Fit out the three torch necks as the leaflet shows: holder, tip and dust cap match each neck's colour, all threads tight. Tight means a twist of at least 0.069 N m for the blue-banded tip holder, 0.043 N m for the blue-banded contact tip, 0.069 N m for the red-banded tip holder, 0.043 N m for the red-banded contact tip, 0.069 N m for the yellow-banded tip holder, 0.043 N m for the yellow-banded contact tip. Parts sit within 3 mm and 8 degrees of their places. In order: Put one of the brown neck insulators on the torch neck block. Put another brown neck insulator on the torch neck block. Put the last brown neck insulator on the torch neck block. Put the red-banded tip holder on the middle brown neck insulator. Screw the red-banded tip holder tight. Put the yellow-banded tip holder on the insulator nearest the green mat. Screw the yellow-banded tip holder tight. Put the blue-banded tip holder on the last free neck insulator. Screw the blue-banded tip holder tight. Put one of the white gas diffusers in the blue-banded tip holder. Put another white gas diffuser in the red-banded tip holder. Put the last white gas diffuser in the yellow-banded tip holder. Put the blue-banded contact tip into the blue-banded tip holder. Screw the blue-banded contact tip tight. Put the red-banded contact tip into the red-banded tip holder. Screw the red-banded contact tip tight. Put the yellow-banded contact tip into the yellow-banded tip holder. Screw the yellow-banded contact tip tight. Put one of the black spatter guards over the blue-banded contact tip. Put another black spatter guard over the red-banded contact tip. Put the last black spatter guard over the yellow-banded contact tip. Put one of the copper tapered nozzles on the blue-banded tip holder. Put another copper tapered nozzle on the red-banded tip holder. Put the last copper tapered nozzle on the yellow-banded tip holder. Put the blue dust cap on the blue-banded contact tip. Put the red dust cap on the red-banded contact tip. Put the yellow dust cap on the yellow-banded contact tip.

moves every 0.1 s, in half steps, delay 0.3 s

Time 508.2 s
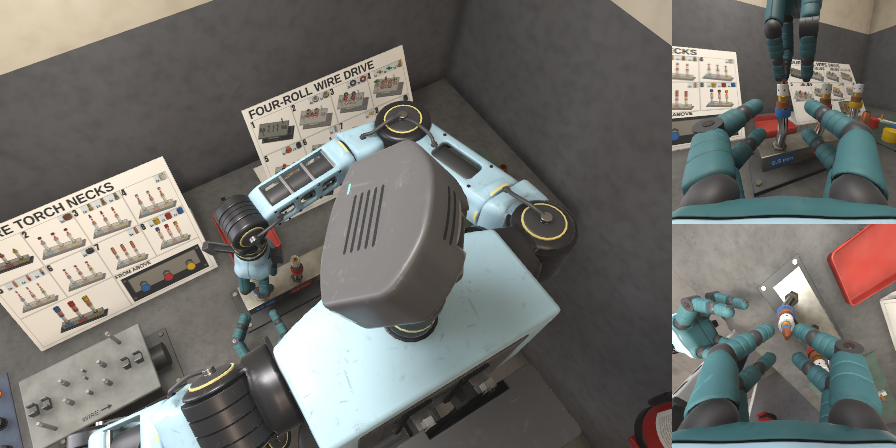C560 R460731350499600500496500600018t518483631i519517631m481517631r481483631e527670387 L458746334490478597599500511042t519529631i519470632m481471631r481529631e412705266

R495496518500386500500
R491498515500386500500
R490500511500388500500
R488500507500388500500
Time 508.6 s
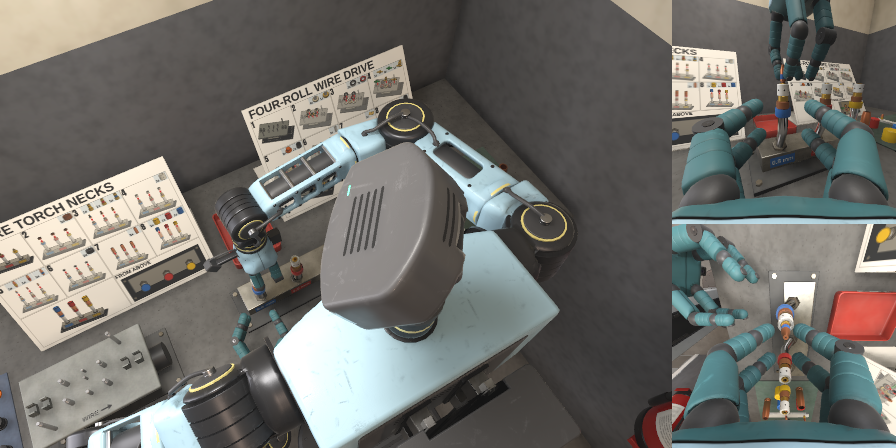C560 R460731353500600500438500578018t518483631i519517631m481517631r481483631e528669388 L458746334490478597599500511042t519529631i519470632m481471631r481529631e412705265

R487500506500390500500
R488498503500404500500
R492500501500424500500
R496500500501452502500
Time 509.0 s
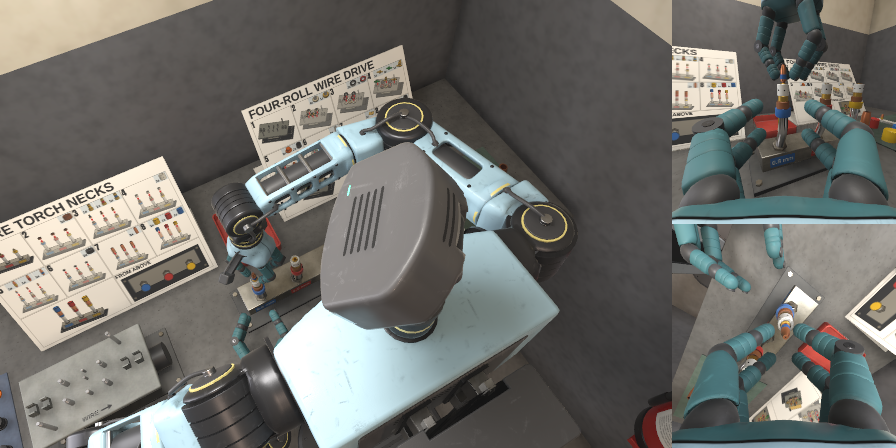C560 R458731355500600500404500527018t518483631i519517631m481517631r481483631e527669387 L458746334490478597599500511042t519529631i519470632m481471631r481529631e412705265

R500500500
hold
R503498501500498500500
hold
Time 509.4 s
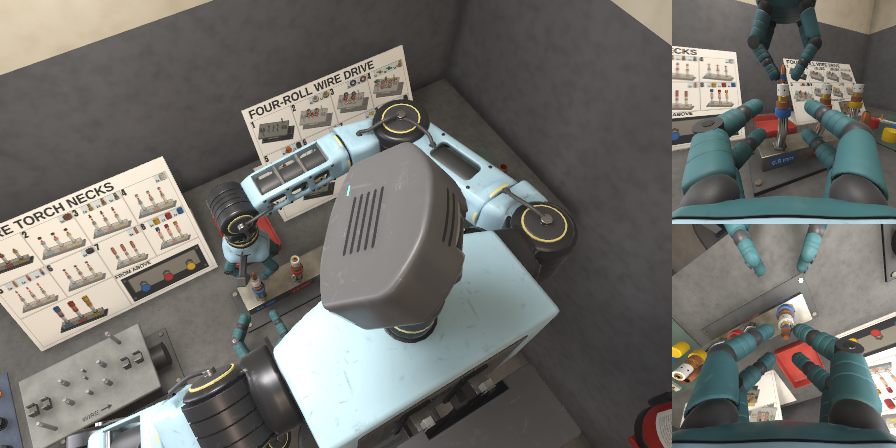C560 R456731355500600500400500493018t518483631i519517631m481517631r481483631e526669386 L458746334490478597599500511042t519529631i519470632m481471631r481529631e412705265

hold
hold
hold
hold
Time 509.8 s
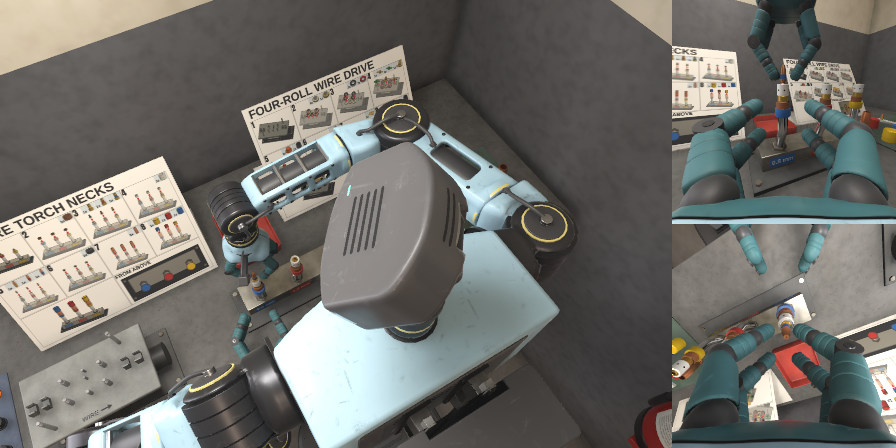C560 R456731356500600500400500492018t518483631i519517631m481517631r481483631e526669386 L458746334490478597599500511042t519529631i519470632m481471631r481529631e412705265

hold
Rt500505500i500496500m500496500r500505500
hold
Rt500506500m500496500r500505500
Rt500506500i500496501m500496501r500505500
Rt500505500i500496500m500496500r500505500
Rt500506500i500501500m500495500r500505500
Rt500500499m500494500r500505500
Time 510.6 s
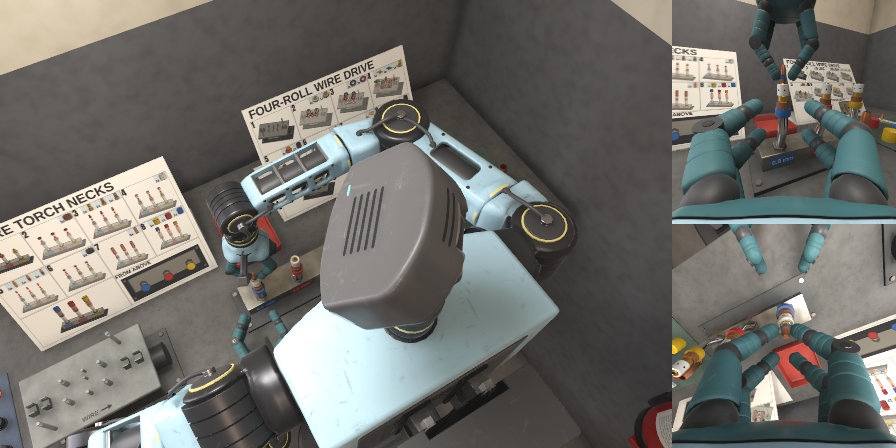C560 R456731356500600500400500492008t518489631i519514631m481513631r481488631e526669386 L458746334490478597599500511042t519529631i519470632m481471631r481529631e412705265

Rt500500499r500505500
R502500499t500503499i500498500m500499500r500501500
Rt500509497i500490497m500493496r500508496
Rt500514495i500482493m500485492r500515491
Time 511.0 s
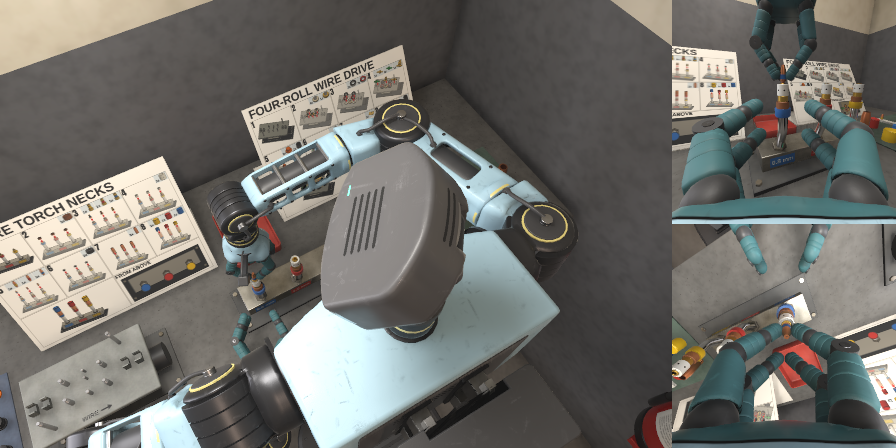C560 R456731356500600500400500492008t518491631i519515631m481507632r481493632e526669386 L458746334490478597599500511042t519529631i519470632m481471631r481529631e412705265

Rt500516492i500479489m500481488r500520488
Ri500479490
Rm500482490
hold
Rt500514493
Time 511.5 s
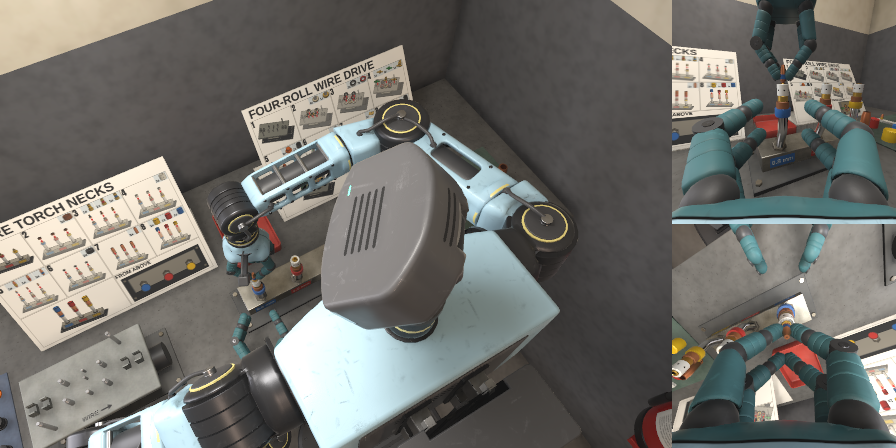C560 R456731356500600500400500492003t518493631i519513631m481506630r481495630e526669386 L458746334490478597599500511042t519529631i519470632m481471631r481529631e412705265

hold
R504498498500514500500
R508500499500538500500
R510498498500560500500
R514498496500574500500
R513498494501580502500
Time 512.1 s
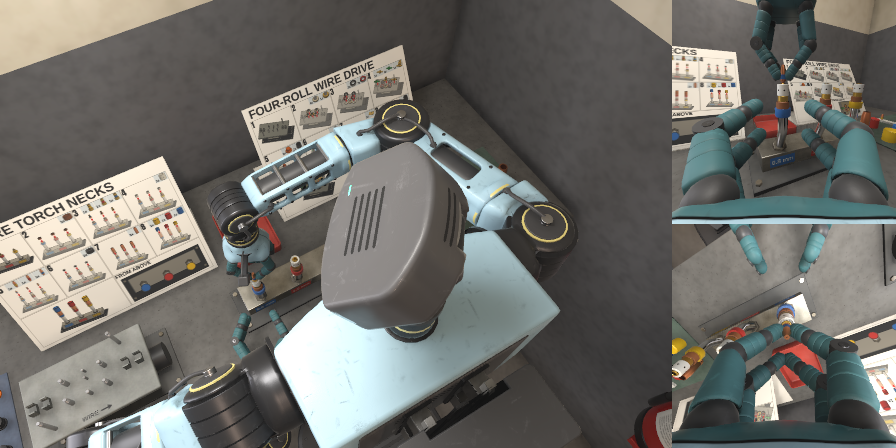C560 R457731356500600500400500498003t518493631i519513631m481506630r481495630e526669386 L458746334490478597599500511042t519529631i519470632m481471631r481529631e412705265

R512498493501582502500
R512498493500582500500
R511498491500582500500
R509498490498582501500
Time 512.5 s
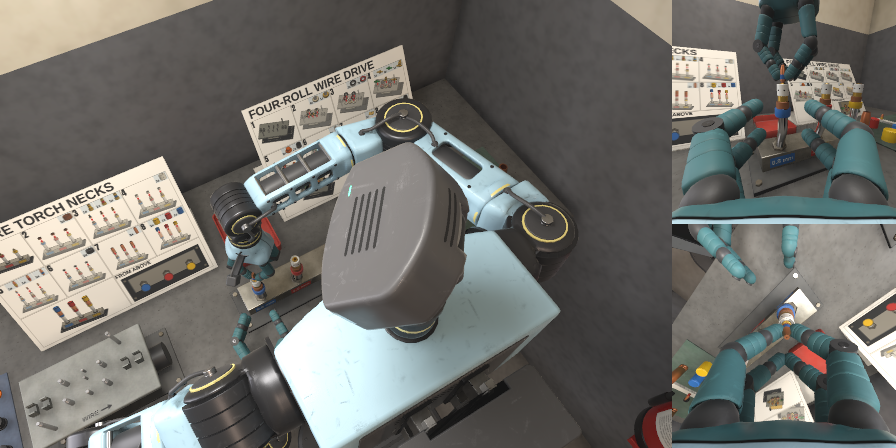C560 R458731355500600500406500534003t518493631i519513631m481506630r481495630e527669387 L458746334490478597599500511042t519529631i519470632m481471631r481529631e412705265

R509498490498584501500
R508498488499584503500
R505498487500584500500
R504498485500582500500
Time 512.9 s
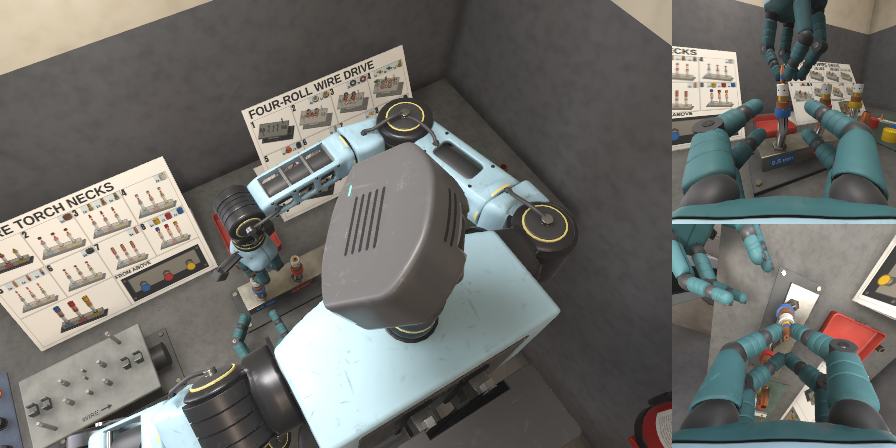C560 R460731353500600500434500575003t518493631i519512631m481506630r481495630e528669387 L458746334490478597599500511042t519529631i519470632m481471631r481529631e412705265

R502498486500582500500
R502498484501582502500e496512495
R501498487501582502500
R499498487501582502500
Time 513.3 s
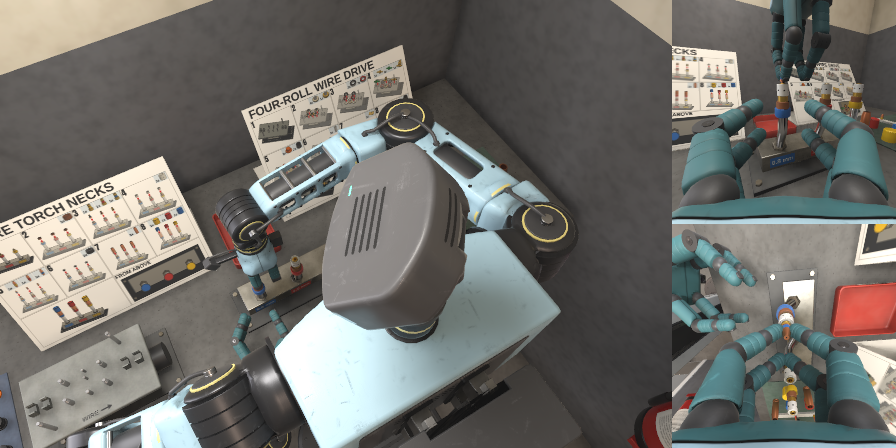C560 R460731352500600500469500595003t518493631i519512631m481506630r481495630e528669387 L458746334490478597599500511042t519529631i519470632m481471631r481529631e412705265

R497498488500582500500
R497498488498582501500
R495498489498582501500
R493498490501582502500
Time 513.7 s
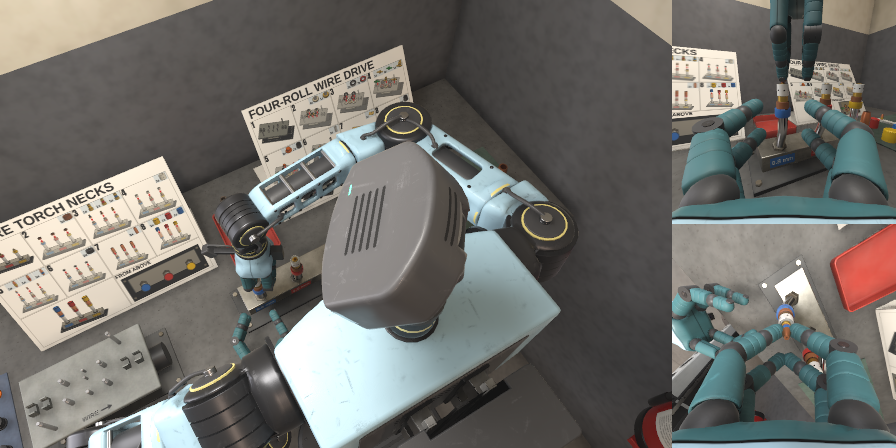C560 R460731350500600500513500599003t518493631i519513631m481506630r481495630e527671386 L458746334490478597599500511042t519529631i519470632m481471631r481529631e412705265

R493498490501582502500
R492498491501584502500
R490498491500584500500
R490498493500582500500
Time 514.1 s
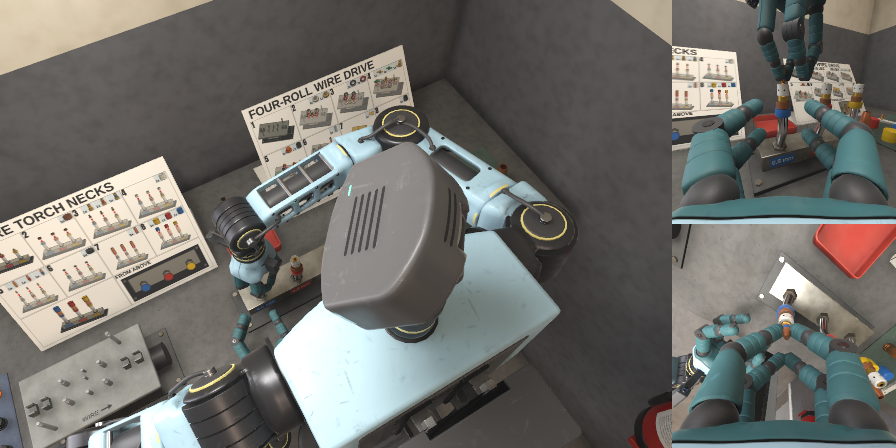C560 R459731348500600500555500583003t518493631i519513631m481506630r481495630e526672385 L458746334490478597599500511042t519529631i519470632m481471631r481529631e412705265

R489498494500582500500
R489498496501582502500
R488498497501582502500
R488498499501580502500
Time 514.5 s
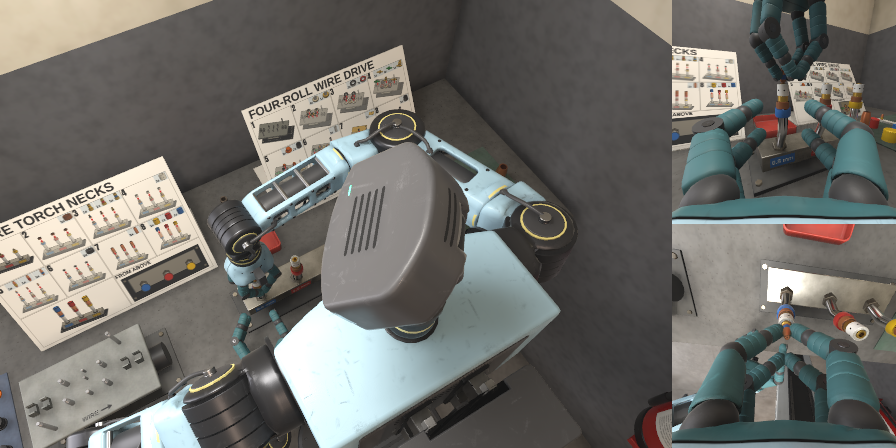C560 R457731347500600500587500550003t518493631i519513631m481506630r481495630e524673384 L458746334490478597599500511042t519529631i519470632m481471631r481529631e412705265

R489498500500580500500
R490498502500580500500
R491498504500580500500
R491498504501580502500
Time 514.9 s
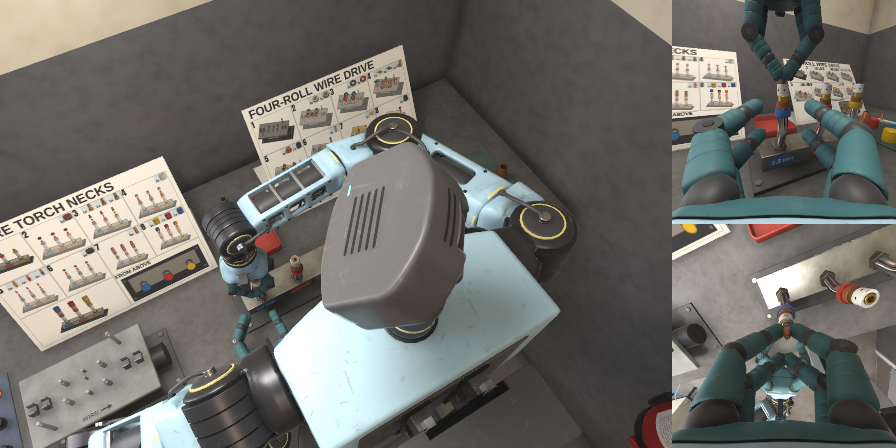C560 R455731346500600501600500507003t518494631i519513631m481506630r481495630e523673382 L458746334490478597599500511042t519529631i519470632m481471631r481529631e412705265

R492498506501580502500
R492498508501582502500
R492498508500582500500e497512493
R493498510500582500500
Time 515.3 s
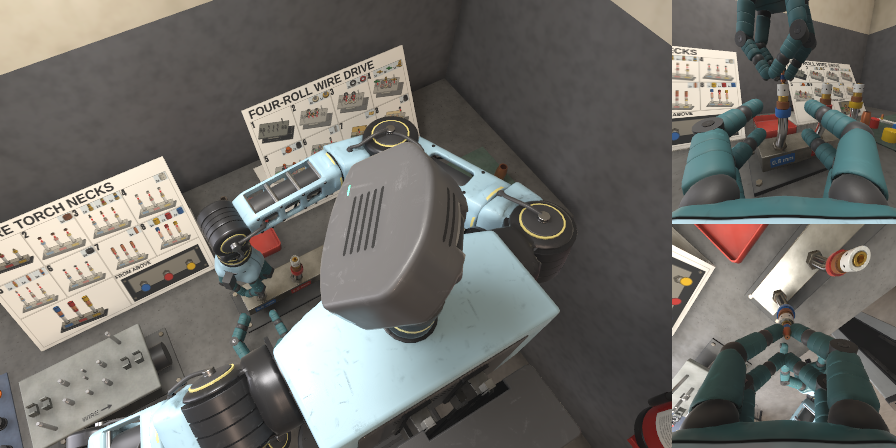C560 R453731347500600501593500463003t518493631i519513631m481506630r481495630e522674381 L458746334490478597599500511042t519529631i519470632m481471631r481529631e412705265

R495498509500580500500
R496496511501580502500
R498496510501580502500
R499498512500580500500i499479489
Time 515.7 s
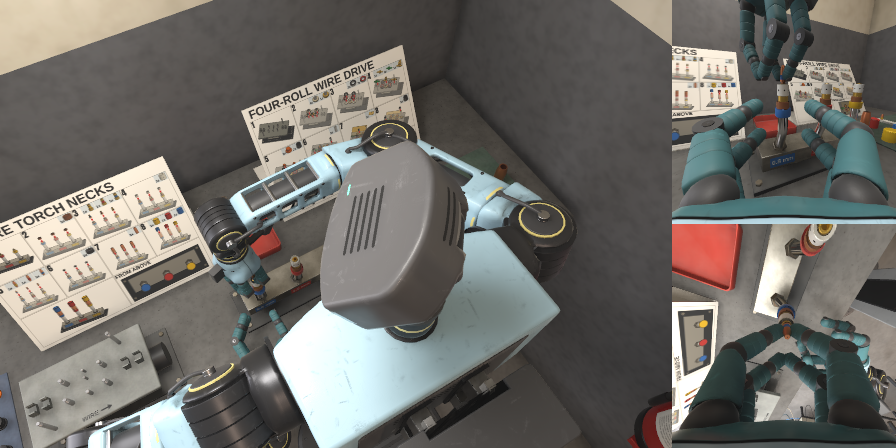C560 R452731349500600500567500426003t518493631i519513631m481506630r481495630e521676380 L458746334490478597599500511042t519529631i519470632m481471631r481529631e412705266

R499496512500580500500
R501496513500582500500
R503496512500582500500
R505496511500582500500
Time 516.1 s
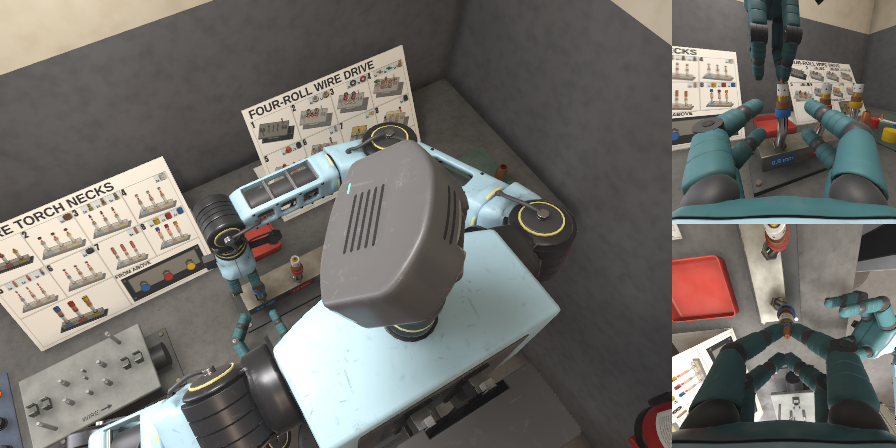C560 R451731351500600500528500404003t518493631i519513631m481506630r481495630e522676380 L458746334490478597599500511042t519529631i519470632m481471631r481529631e412705266

R505496511500580500500
R507496512500580500500
R509496511500580500500
R510496507500568500500
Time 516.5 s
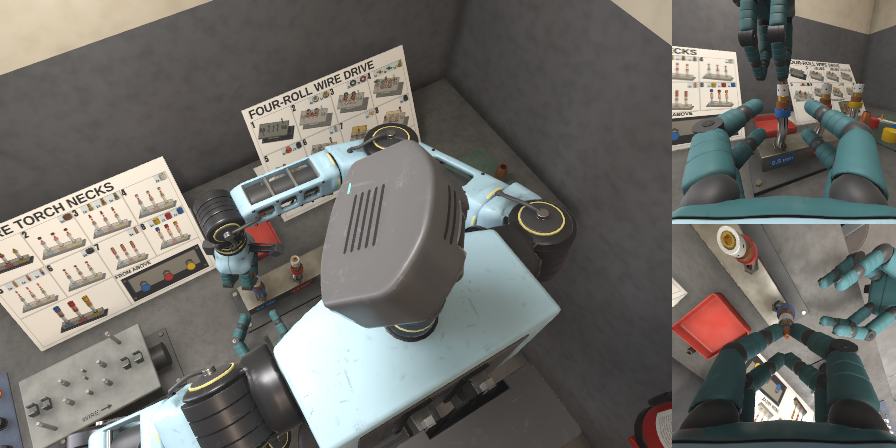C560 R451731353500600500483500402003t518493631i519513631m481506630r481495630e522677381 L458746334490478597599500511042t519529631i519470632m481471631r481529631e412705266

R508496503500544500500
hold
hold
R502496499
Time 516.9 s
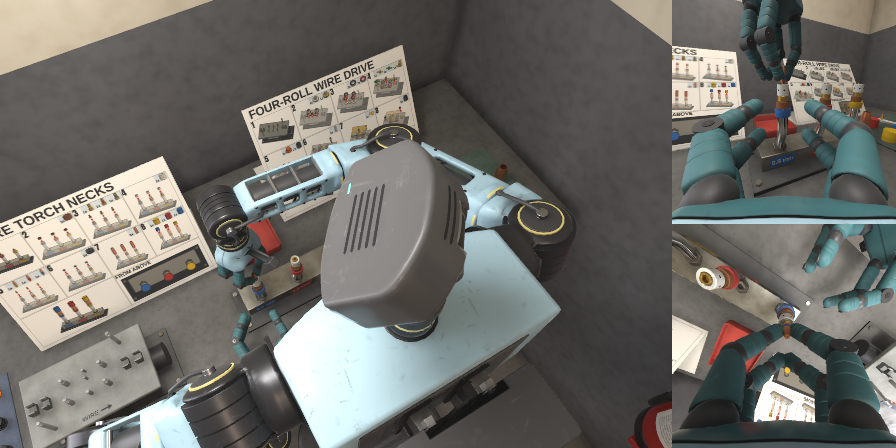C560 R453731354500600500442500419003t518493631i519513631m481506630r481495630e524678382 L458746334490478597599500511042t519529631i519470632m481471631r481529631e412705266

hold
Rt500510495i499484493m500486493r500514493
Rt500504499i500494498m500495498r500505498
Rt500499500i500501500m500501500r500499500
Rt500497500i500503500m500503500r500497500
Rt500495500i500505500m500505500r500495500
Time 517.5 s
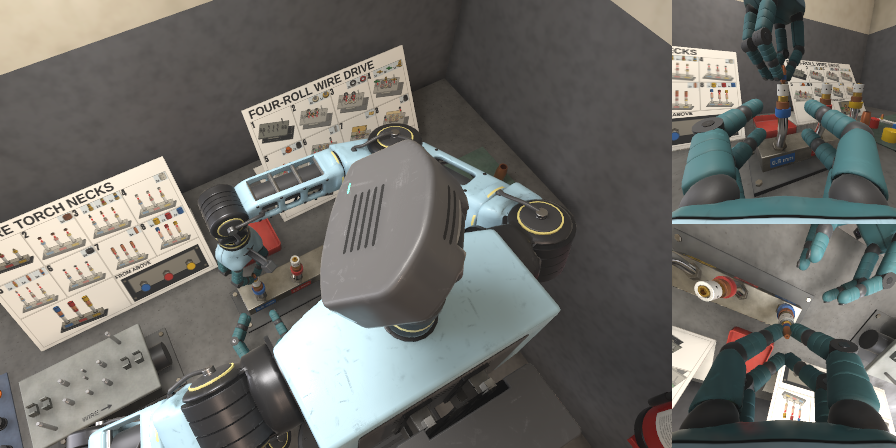C560 R453731354500600500440500420005t518492632i519514631m481507630r481494631e524678382 L458746334490478597599500511042t519529631i519470632m481471631r481529631e412705266

Rt500491499i500509499m500508500r500491500
Ri500505500r500491501
Rt500496500i500499500m500506501
Rr500496500
hold
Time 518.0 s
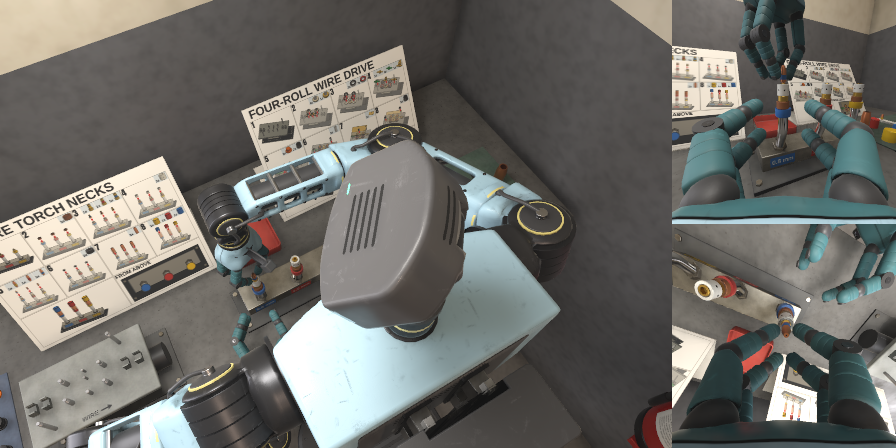C560 R452731354500600500440500420018t518485631i519520631m481513630r481488631e524678382 L458746334490478597599500511042t519529631i519470632m481471631r481529631e412705266

Rm500501500
hold
hold
R501500497500482500500
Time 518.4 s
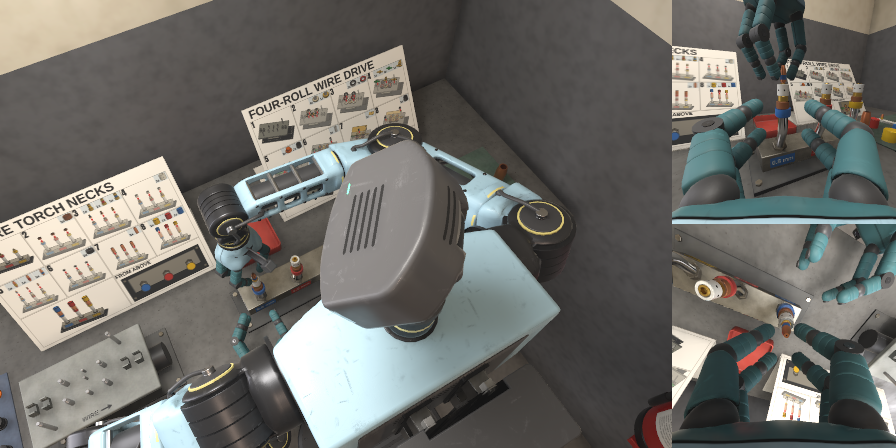C560 R452731354501600500440500420018t518483631i519517631m481517631r481483631e524678382 L458746334490478597599500511042t519529631i519470632m481471631r481529631e412705266

R499500494500462500500
R497500488500432500500
R496498486500410500500
R497498484500394500500
R499498483500388500500
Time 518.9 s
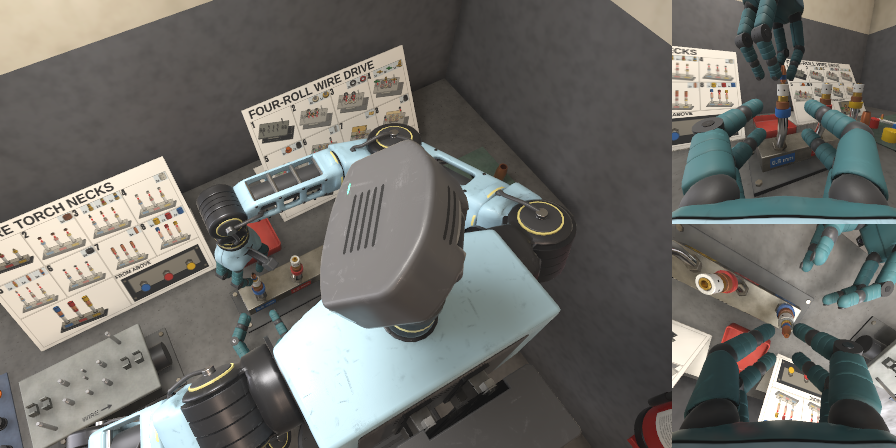C560 R452731353501600500460500408018t518483631i519517631m481517631r481483631e523678382 L458746334490478597599500511042t519529631i519470632m481471631r481529631e412705266

R502498479501386502500
R505500481501386502500
R507500482500386500500
R510500483500386500500
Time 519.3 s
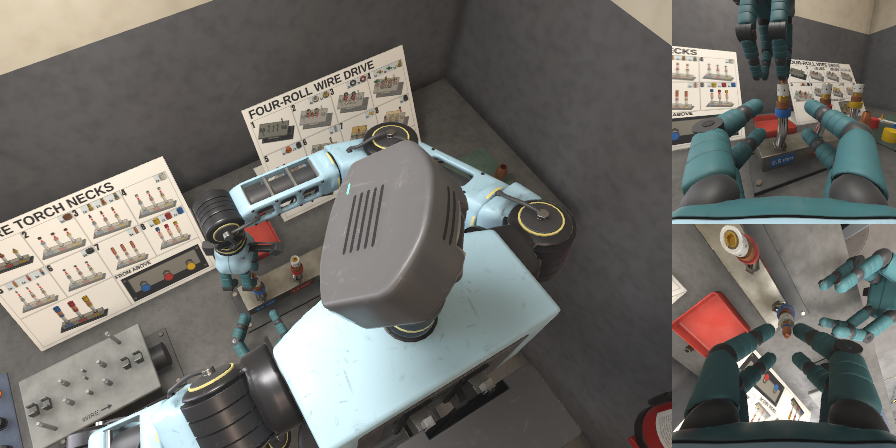C560 R451731351500600501512500401018t518483631i519517631m481517631r481483631e522676381 L458746334490478597599500511042t519529631i519470632m481471631r481529631e412705266

R512498484500384500500
R515498485500384500500
R517498488500386500500
R517498490500386500500
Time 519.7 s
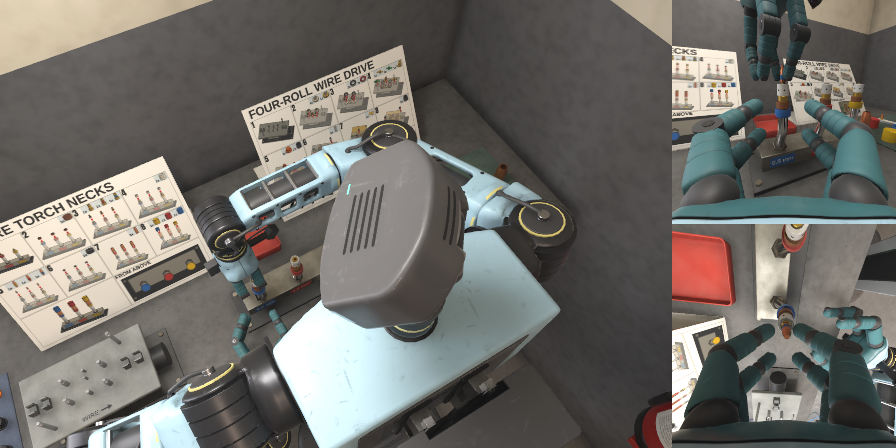C560 R452731348500600501569501428018t518483631i519517631m481517631r481483631e521674381 L458746334490478597599500511042t519529631i519470632m481471631r481529631e412705266

R519498494500386500500e508500508
R520498496500384500500
R521500497500386500500
R522500501500386500500
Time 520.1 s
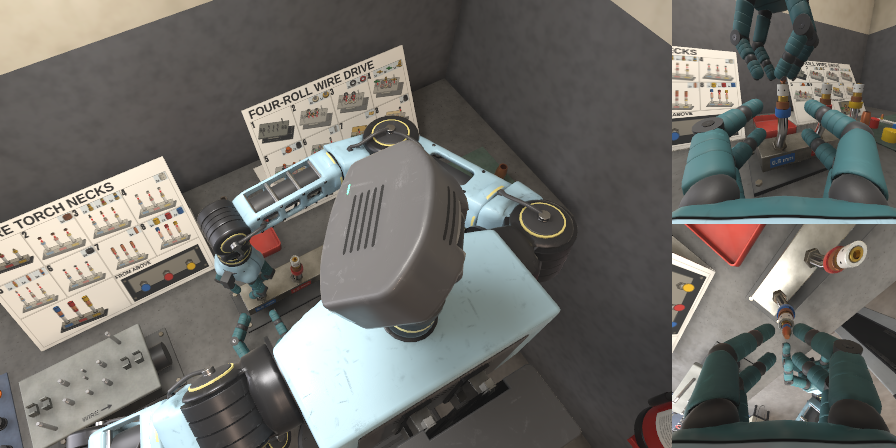C560 R454731347500600501600501492018t518483631i519517631m481517631r481483631e522673382 L458746334490478597599500511042t519529631i519470632m481471631r481529631e412705266

R521500504500386500500
R520500506500384500500
R519500509502384499500
R517498510502386499500
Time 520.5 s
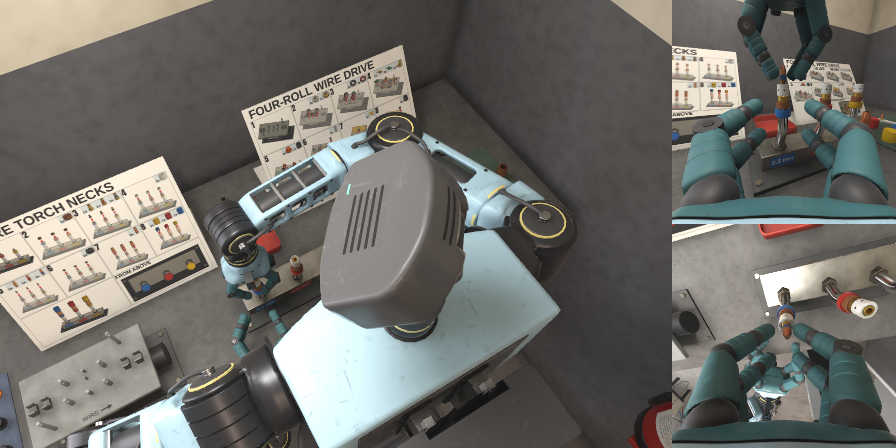C560 R457731347499600500589501546018t518483631i519517631m481517631r481483631e524673384 L458746334490478597599500511042t519529631i519470632m481471631r481529631e412705266

R515498513500386500500
R512498517500386500500
R507498516500386500500
R505498517500384500500
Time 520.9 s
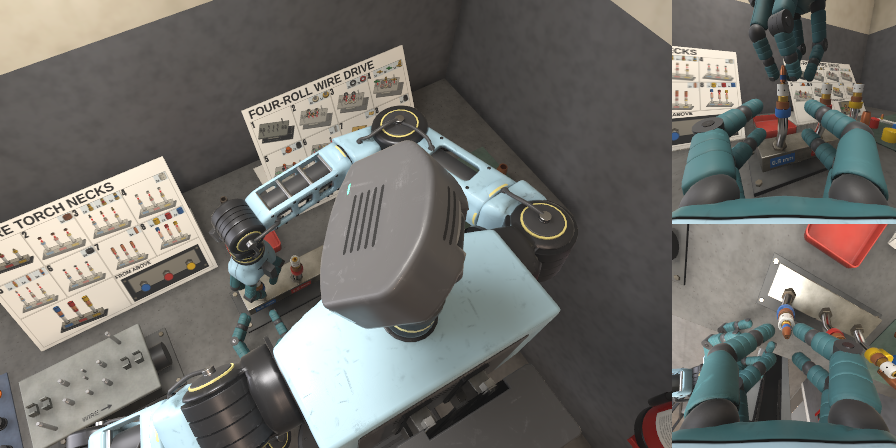C560 R460731348499600501544500590018t518483631i519517631m481517631r481483631e526671386 L458746334490478597599500511042t519529631i519470632m481471631r481529631e412705266

R504498518500386500500
R502500519500386500500
R499498518502386499500
R494498516502384499500
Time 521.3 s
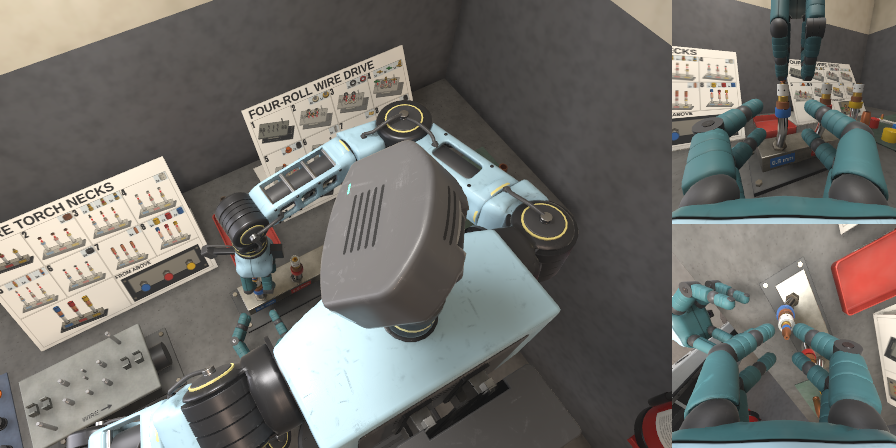C560 R460731351499600500474500597017t518483631i519517631m481517631r481483631e528670387 L458746334490478597599500511042t519529631i519470632m481471631r481529631e412705266

R491498515502384499500
R488500512500384500500
R489500509500386500500
R487498506500388500500
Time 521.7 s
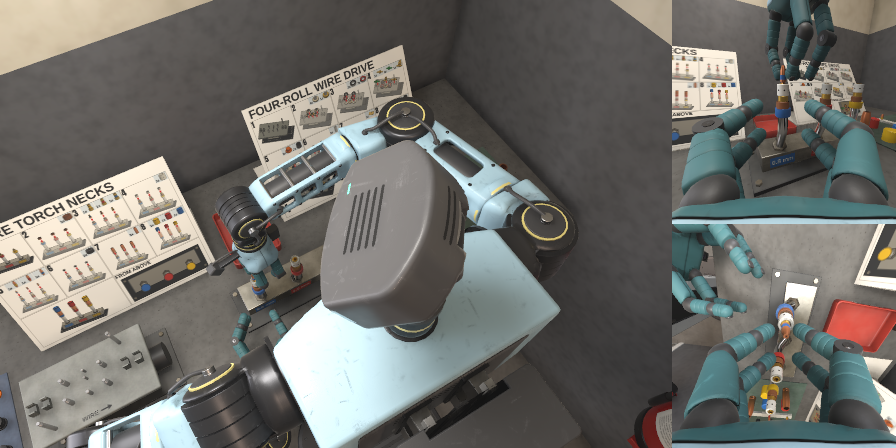C560 R459731354500600500426500568017t518483631i519517631m481517631r481483631e528669387 L458746334490478597599500511042t519529631i519470632m481471631r481529631e412705266

R489498505500404500500
R490498502500422500500
R496498500500452500500
hold
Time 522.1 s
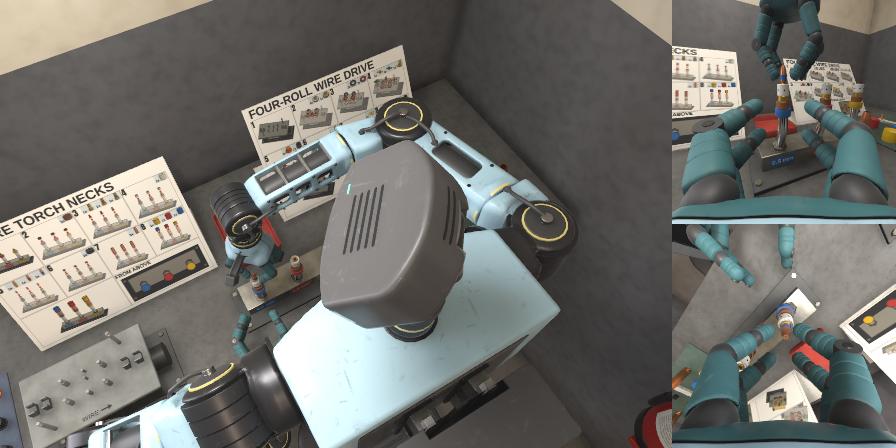C560 R457731355500600500400500507017t518483631i519517631m481517631r481483631e527668386 L458746334490478597599500511042t519529631i519470632m481471631r481529631e412705266

hold
hold
R503500501
hold
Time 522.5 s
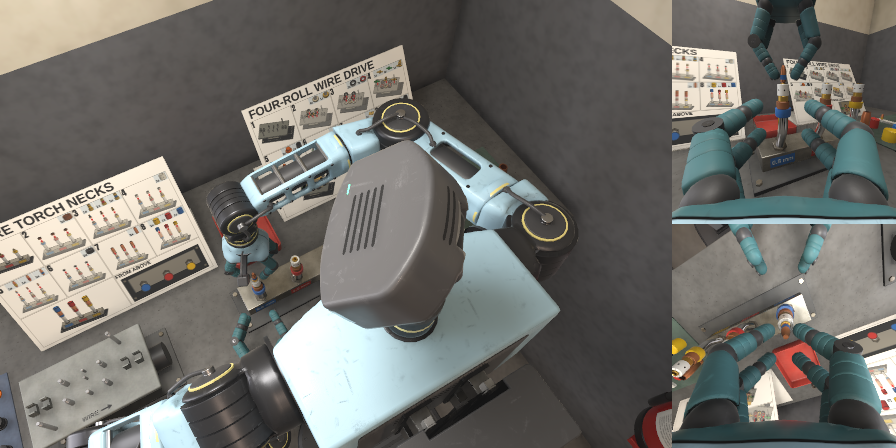C560 R456731355500600500400500492017t518483631i519517631m481517631r481483631e526668386 L458746334490478597599500511042t519529631i519470632m481471631r481529631e412705266

hold
hold
R502502499
R502504499
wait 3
Rt500506500i500495500m500495500r500505500
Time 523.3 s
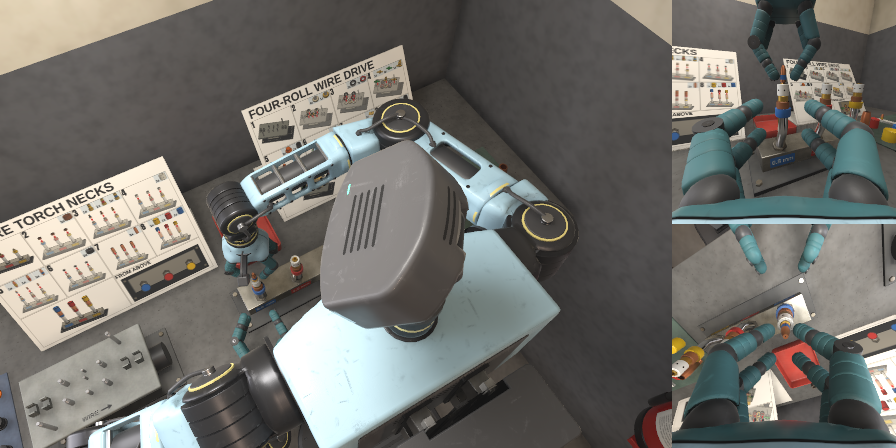C560 R456731356500600500400500492017t518483631i519517631m481517631r481483631e526668386 L458746334490478597599500511042t519529631i519470632m481471631r481529631e412705266

hold
Rt500506500i500495500m500495500
Rt500506500i500495500m500495500r500505500
Rt500506500i500499500m500495500r500505500
